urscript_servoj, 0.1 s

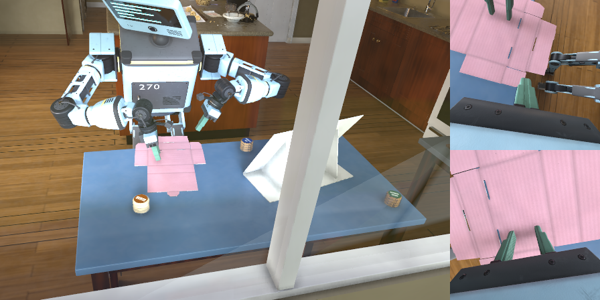R joints 99 29 -73 109 75 -87 -11, 470 -51 20, 1 25 -97, 100 -6 0, 40. L joints 99 60 -70 137 90 -69 -16, 366 138 76, 0 -50 -87, -100 0 0, 0. Torso joints 329. Base. Camera 1790 -167 882, -81 25 -53, 24 97 8
servoj([1.7253, 0.5072, -1.2660, 1.8997, 1.3143, -1.5194, -0.2000]) # right
rq_move(162) # right
servoj([1.7287, 1.0544, -1.2159, 2.3971, 1.5762, -1.2064, -0.2879]) # left
rq_move(255) # left
set_torso([0.329])
set_base([0.000, 0.000, 0.0000])

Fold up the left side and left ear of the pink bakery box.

servoj([1.7255, 0.4863, -1.2698, 1.8681, 1.3041, -1.5137, -0.1990]) # right
